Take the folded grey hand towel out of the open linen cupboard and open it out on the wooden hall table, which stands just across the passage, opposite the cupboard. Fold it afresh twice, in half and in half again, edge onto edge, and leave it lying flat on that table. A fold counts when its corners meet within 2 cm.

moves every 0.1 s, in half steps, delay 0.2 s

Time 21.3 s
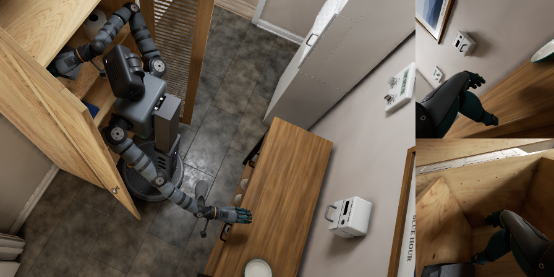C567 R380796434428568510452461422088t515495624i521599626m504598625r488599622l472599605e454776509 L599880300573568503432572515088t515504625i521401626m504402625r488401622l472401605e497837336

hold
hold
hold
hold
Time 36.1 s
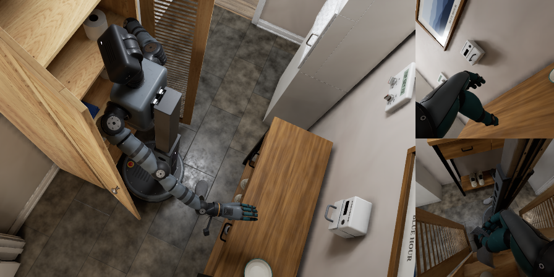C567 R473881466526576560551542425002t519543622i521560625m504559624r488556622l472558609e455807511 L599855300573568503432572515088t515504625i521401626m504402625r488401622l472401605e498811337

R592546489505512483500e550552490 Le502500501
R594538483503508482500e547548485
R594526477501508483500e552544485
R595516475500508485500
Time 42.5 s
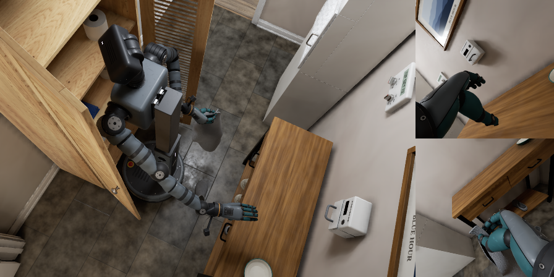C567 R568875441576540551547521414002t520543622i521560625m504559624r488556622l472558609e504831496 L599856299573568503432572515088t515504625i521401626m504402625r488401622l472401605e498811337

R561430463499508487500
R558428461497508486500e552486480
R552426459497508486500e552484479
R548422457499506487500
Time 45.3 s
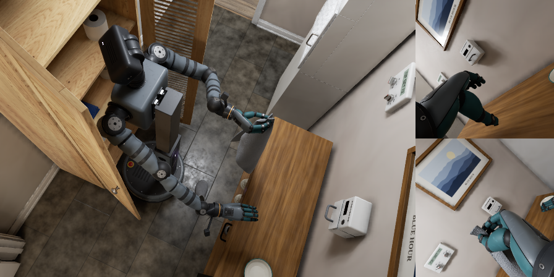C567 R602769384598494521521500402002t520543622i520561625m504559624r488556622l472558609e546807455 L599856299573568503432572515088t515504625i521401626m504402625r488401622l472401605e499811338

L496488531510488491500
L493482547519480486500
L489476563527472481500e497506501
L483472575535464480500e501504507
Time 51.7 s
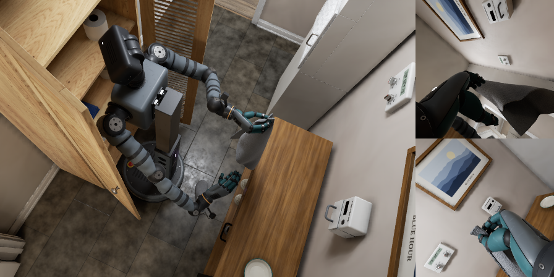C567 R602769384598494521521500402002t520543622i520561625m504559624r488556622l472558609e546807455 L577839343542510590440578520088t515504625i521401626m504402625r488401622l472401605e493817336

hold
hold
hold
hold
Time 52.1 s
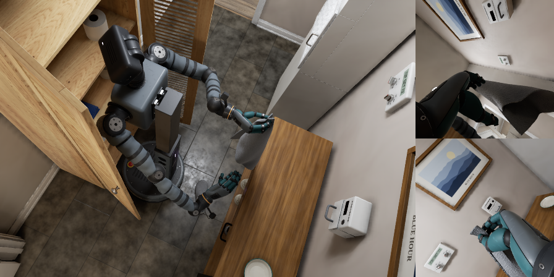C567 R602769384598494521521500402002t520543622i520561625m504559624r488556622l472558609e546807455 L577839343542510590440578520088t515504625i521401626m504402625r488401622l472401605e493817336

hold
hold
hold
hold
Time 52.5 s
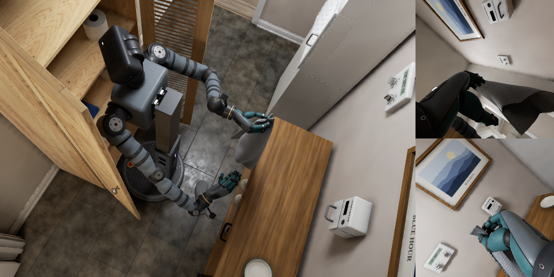C567 R602769384598494521521500402002t520543622i520561625m504559624r488556622l472558609e546807455 L577839343542510590440578520088t515504625i521401626m504402625r488401622l472401605e493817336

hold
hold
hold
hold
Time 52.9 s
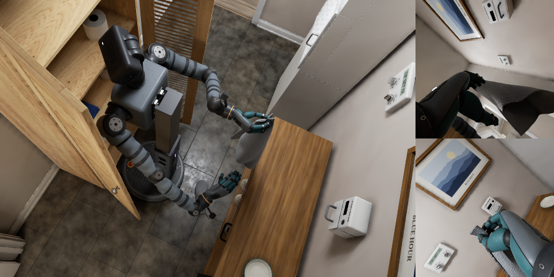C567 R602769384598494521521500402002t520543622i520561625m504559624r488556622l472558609e546807455 L577839343542510590440578520088t515504625i521401626m504402625r488401622l472401605e493817336

hold
hold
hold
R499496502490502498500
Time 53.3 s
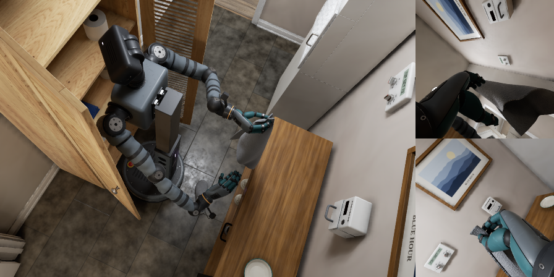C567 R602769384598494521521500402002t520543622i520561625m504559624r488556622l472558609e546807455 L577839343542510590440578520088t515504625i521401626m504402625r488401622l472401605e493817336

R500494500482502497500
R500494500480502496500
R500492500480502496500
R502488501473504497500
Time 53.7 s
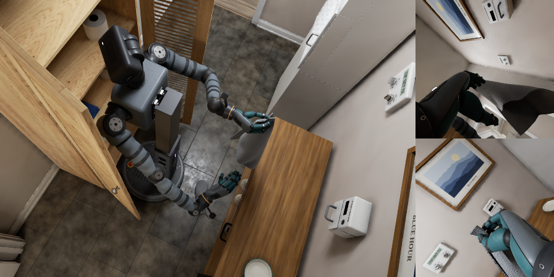C567 R603769384598495521520491403002t520543622i520561625m504559624r488556622l472558609e545809454 L577839343542510590440578520088t515504625i521401626m504402625r488401622l472401605e493817336

R504484502467508497500
R506484502465510496500
R504486502465512496500
R504486502465516496500
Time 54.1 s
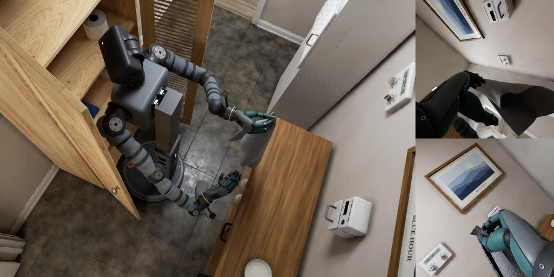C567 R604766383598497517516470406002t520543622i520561625m504559624r488556622l472558609e543812453 L577839343542510590440578520088t515504625i521401626m504402625r488401622l472401605e493817336

R506486502467518497500
R505484504468520498500
R505484504471522501500e502500512
R505484504474524504500e505492515 Le508498508
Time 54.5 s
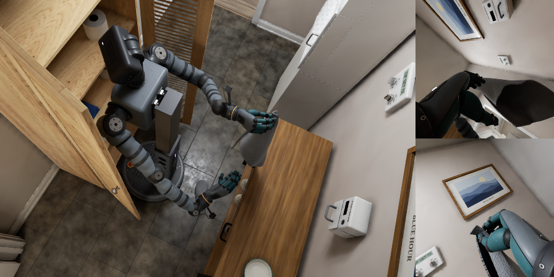C567 R605763383600499506504446416002t521543622i521561625m504559624r488556622l472558609e541816452 L577839343542510590440578520088t515504625i521401626m504402625r488401622l472401605e493817336

R505484504476524505500e503496512
R505484504480524507500e503494508 Le506498507
R506482502484522508500e507488509
R506482502487520510500t496508497
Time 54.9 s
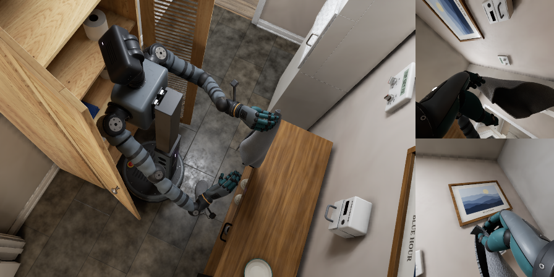C567 R607760382599502485491429430001t521544622i521561625m504559624r488556622l472558609e542815455 L577839343543510590440578520088t515504625i521401626m504402625r488401622l472401605e493817336

R505484504488518512500
R505482504487516514500
R504482502487514514500
R502490501492510508500
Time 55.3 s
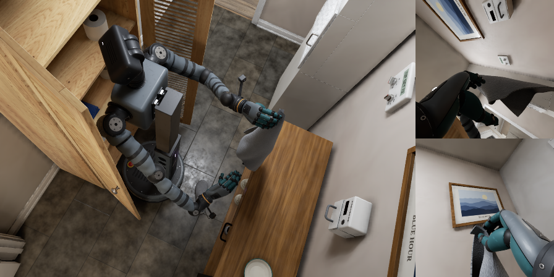C567 R608757382596508472489423438001t521544622i521561625m504559624r488556622l472558609e544811458 L578839343542510590440578520088t515504625i521401626m504402625r488401622l472401605e493817336

hold
R497498503500500500500
hold
hold
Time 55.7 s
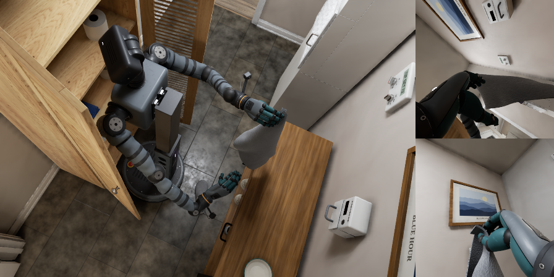C567 R609755381593512466490419442001t521544622i520561625m504559624r488556622l472558609e545809459 L577839343542510590440578520088t515504625i521401626m504402625r488401622l472401605e493817336

R497500501
hold
hold
hold
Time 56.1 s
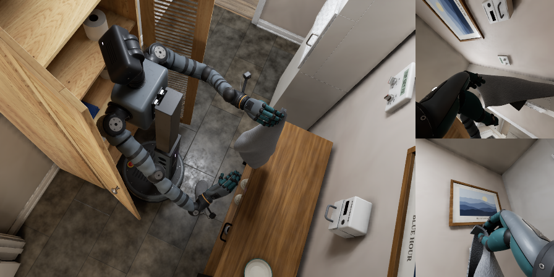C567 R609755381593512467490419442001t521544622i520561625m504559624r488556622l472558609e545809459 L577839343542510590440578520088t515504625i521401626m504402625r488401622l472401605e493817336

hold
hold
hold
hold
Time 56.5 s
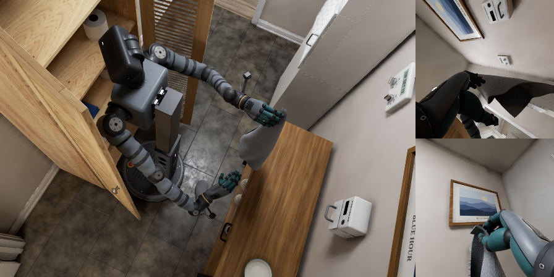C567 R609755381593512467490420442001t521544622i520561625m504559624r488556622l472558609e545809459 L577839343542510590440578520088t515504625i521401626m504402625r488401622l472401605e493817336

hold
hold
hold
hold
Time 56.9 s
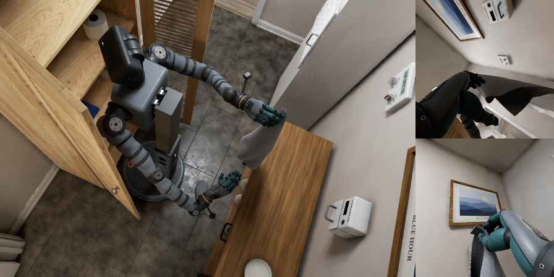C567 R609755381593512467490420442001t521544622i520561625m504559624r488556622l472558609e545809459 L577839343542510590440578520088t515504625i521401626m504402625r488401622l472401605e493817336

hold
hold
hold
hold
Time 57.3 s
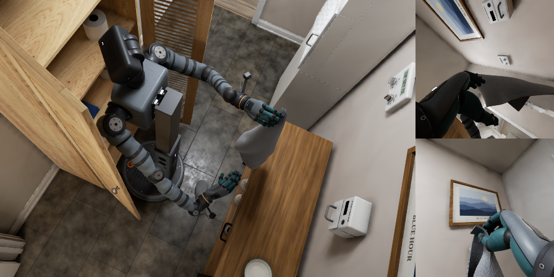C567 R609755381593512467490420442001t521544622i520561625m504559624r488556622l472558609e545809459 L577839343542510590440578520088t515504625i521401626m504402625r488401622l472401605e493817336

hold
hold
hold
hold
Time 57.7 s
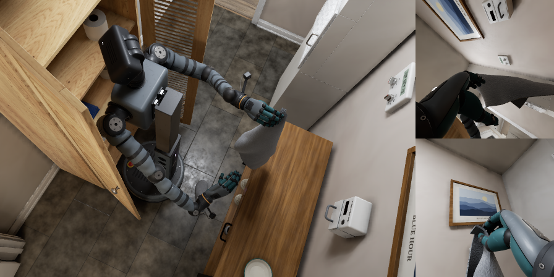C567 R609755381593512467490420442001t521544622i520561625m504559624r488556622l472558609e545809459 L577839343542510590440578520088t515504625i521401626m504402625r488401622l472401605e493817336

hold
hold
hold
hold
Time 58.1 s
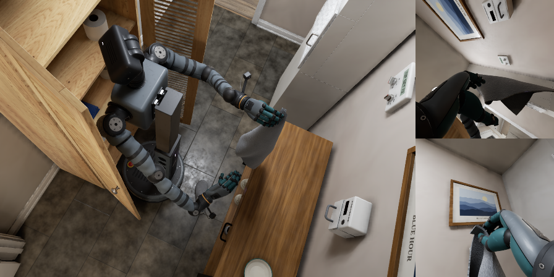C567 R609755381593512467490420442001t521544622i520561625m504559624r488556622l472558609e545809459 L577839343542510590440578520088t515504625i521401626m504402625r488401622l472401605e493817336

hold
hold
hold
hold
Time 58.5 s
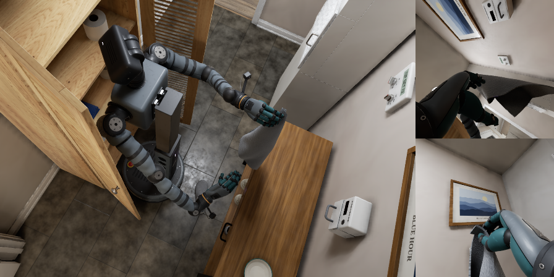C567 R609755381593512467490420442001t521544622i520561625m504559624r488556622l472558609e545809459 L577839343542510590440578520088t515504625i521401626m504402625r488401622l472401605e493817336

hold
hold
hold
hold
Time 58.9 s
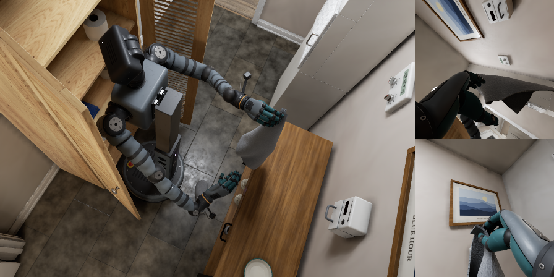C567 R609755381593512467490420442001t521544622i520561625m504559624r488556622l472558609e545809459 L577839343542510590440578520088t515504625i521401626m504402625r488401622l472401605e493817336

hold
hold
hold
hold
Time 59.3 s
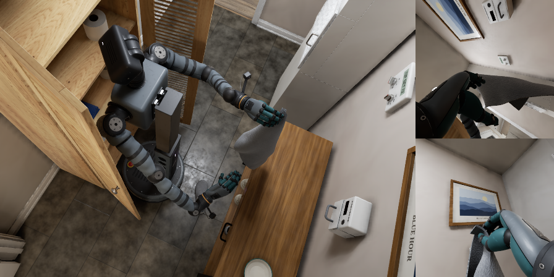C567 R609755381593512467490420442001t521544622i520561625m504559624r488556622l472558609e545809459 L577839343542510590440578520088t515504625i521401626m504402625r488401622l472401605e493817336

hold
hold
hold
hold
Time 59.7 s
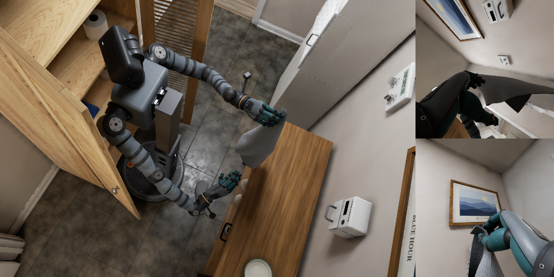C567 R609755381593512467490420442001t521544622i520561625m504559624r488556622l472558609e545809459 L577839343542510590440578520088t515504625i521401626m504402625r488401622l472401605e493817336

hold
hold
hold
hold
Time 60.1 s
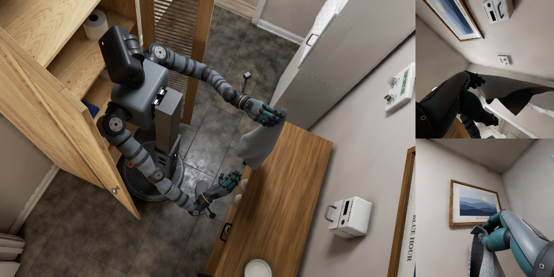C567 R609755381593512467490420442001t521544622i520561625m504559624r488556622l472558609e545809459 L577839343542510590440578520088t515504625i521401626m504402625r488401622l472401605e493817336

hold
hold
hold
hold
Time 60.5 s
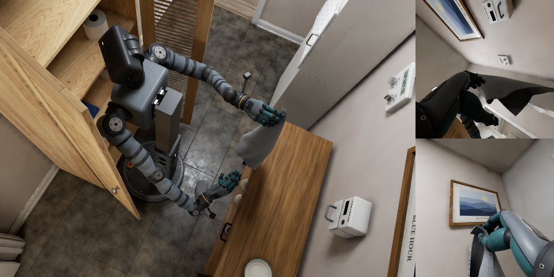C567 R609755381593512467490420442001t521544622i520561625m504559624r488556622l472558609e545809459 L577839343542510590440578520088t515504625i521401626m504402625r488401622l472401605e493817336

hold
hold
hold
hold
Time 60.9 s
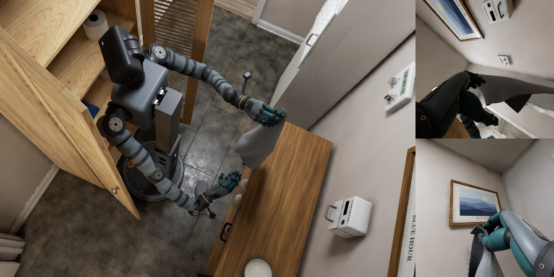C567 R609755381593512467490420442001t521544622i520561625m504559624r488556622l472558609e545809459 L577839343542510590440578520088t515504625i521401626m504402625r488401622l472401605e493817336

hold
hold
hold
hold
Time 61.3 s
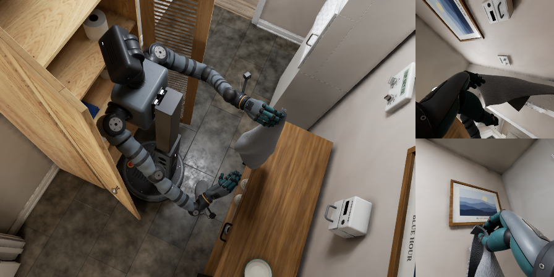C567 R609755381593512467490420442001t521544622i520561625m504559624r488556622l472558609e545809459 L577839343542510590440578520088t515504625i521401626m504402625r488401622l472401605e493817336

hold
hold
hold
hold
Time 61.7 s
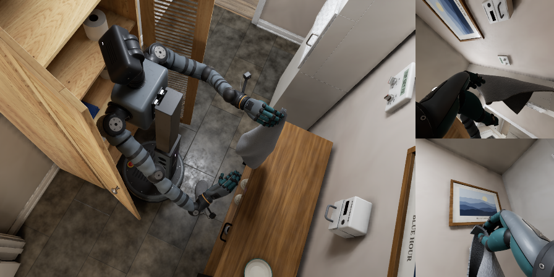C567 R609755381593512467490420442001t521544622i520561625m504559624r488556622l472558609e545809459 L577839343542510590440578520088t515504625i521401626m504402625r488401622l472401605e493817336

hold
hold
hold
hold
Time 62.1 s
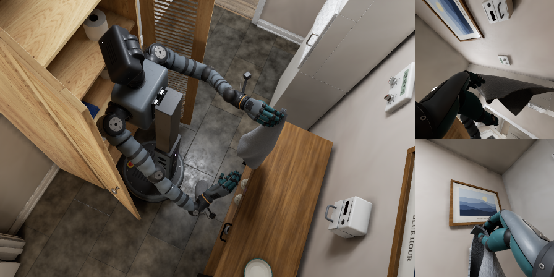C567 R609755381593512467490420442001t521544622i520561625m504559624r488556622l472558609e545809459 L577839343542510590440578520088t515504625i521401626m504402625r488401622l472401605e493817336

hold
hold
hold
hold
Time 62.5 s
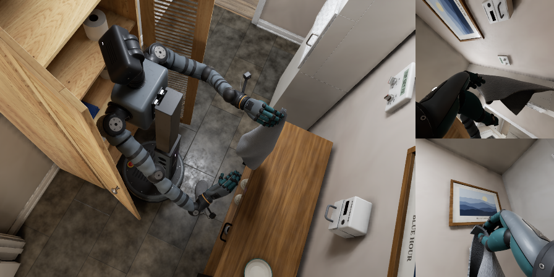C567 R609755381593512467490420442001t521544622i520561625m504559624r488556622l472558609e545809459 L577839343542510590440578520088t515504625i521401626m504402625r488401622l472401605e493817336

hold
hold
hold
hold
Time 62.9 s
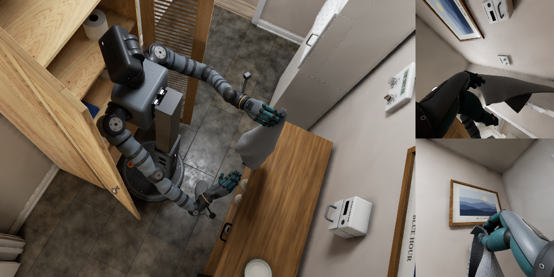C567 R609755381593512467490420442001t521544622i520561625m504559624r488556622l472558609e545809459 L577839343542510590440578520088t515504625i521401626m504402625r488401622l472401605e493817336

hold
hold
hold
hold
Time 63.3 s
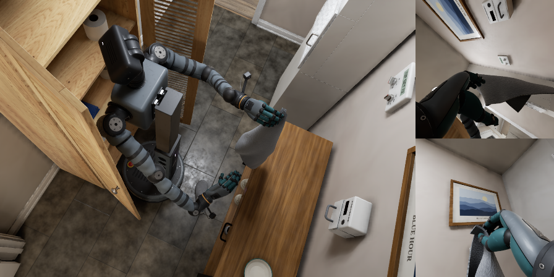C567 R609755381593512467490420442001t521544622i520561625m504559624r488556622l472558609e545809459 L577839343542510590440578520088t515504625i521401626m504402625r488401622l472401605e493817336

hold
hold
hold
hold
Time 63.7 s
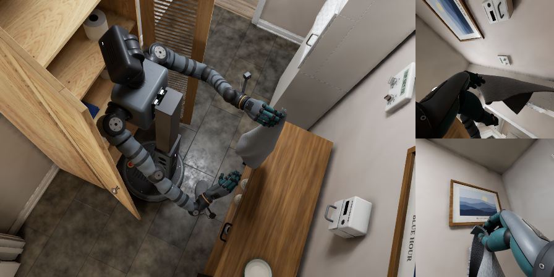C567 R609755381593512467490420442001t521544622i520561625m504559624r488556622l472558609e545809459 L577839343542510590440578520088t515504625i521401626m504402625r488401622l472401605e493817336

hold
hold
hold
hold
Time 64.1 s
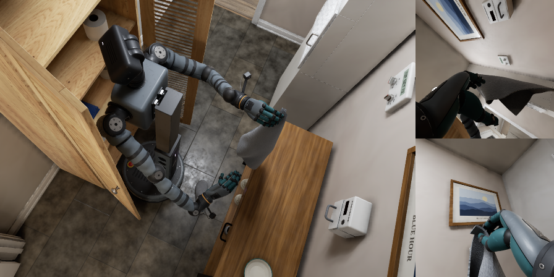C567 R609755381593512467490420442001t521544622i520561625m504559624r488556622l472558609e545809459 L577839343542510590440578520088t515504625i521401626m504402625r488401622l472401605e493817336

hold
hold
hold
hold
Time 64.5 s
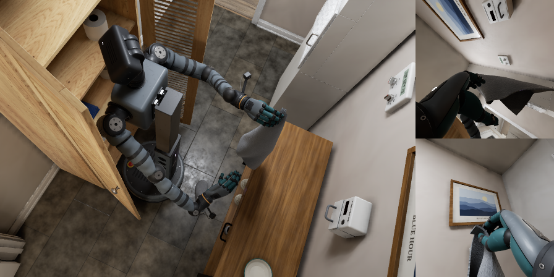C567 R609755381593512467490420442001t521544622i520561625m504559624r488556622l472558609e545809459 L577839343542510590440578520088t515504625i521401626m504402625r488401622l472401605e493817336

hold
hold
hold
hold
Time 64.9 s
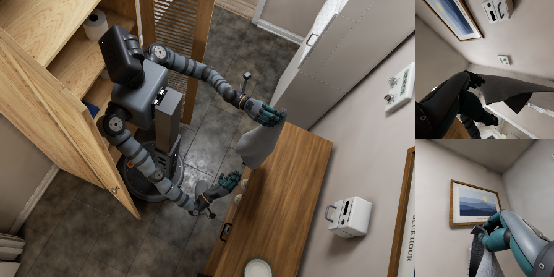C567 R609755381593512467490420442001t521544622i520561625m504559624r488556622l472558609e545809459 L577839343542510590440578520088t515504625i521401626m504402625r488401622l472401605e493817336

hold
hold
hold
R498510506509488495500
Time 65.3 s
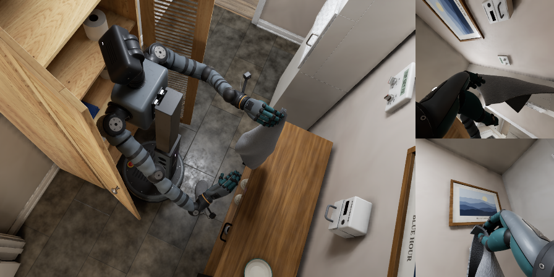C567 R609755381593512467490420442001t521544622i520561625m504559624r488556622l472558609e545809459 L577839343542510590440578520088t515504625i521401626m504402625r488401622l472401605e493817336

R497520512515476489500
R495524513518472488500
R495524513520470489500
R495522513520470489500
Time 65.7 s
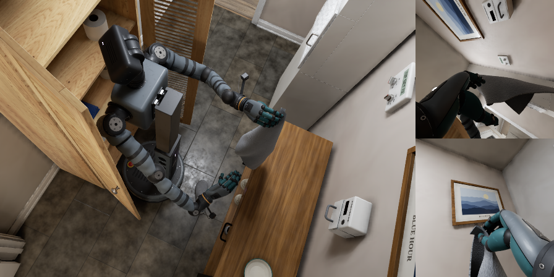C567 R609758383597509479493425435002t521544622i520561625m504559624r488556622l472558609e544812458 L577839343542510590440578520088t515504625i521401626m504402625r488401622l472401605e493817336

R494520515519472491500
R493520517518470493500
R492518518520470493500
R490518518521470496500
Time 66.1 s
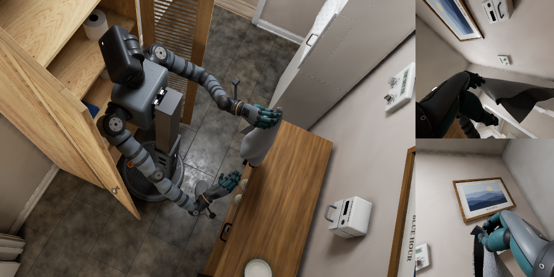C567 R609763387600503502503436423002t520543622i520561625m504559624r488556622l472558609e542815455 L577839343542510590440578520088t515504625i521401626m504402625r488401622l472401605e493817336

R490516518520470498500
R490512518520472500500
R491510520521472502500
R491508520523472503500
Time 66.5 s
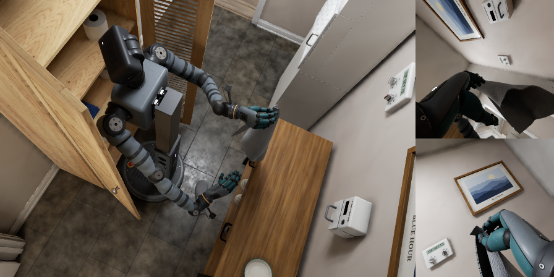C567 R607767391597498524520448417002t520543622i520560625m504559624r488556622l472558609e541816454 L577839343542510590440578520088t515504625i521401626m504402625r488401622l472401605e493817336

R490506520524472506500
R489504521523474507500t497510496
R490502520524474510500
R490500520523476512500
